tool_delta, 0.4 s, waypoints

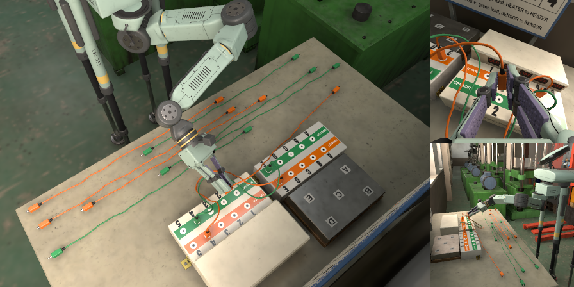R 36 862 388, 63 46 -63, -59 -24 -77, 13. Base. Camera 1009, 1 86 52, 100 -1 0

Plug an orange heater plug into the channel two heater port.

R492505527483527529487
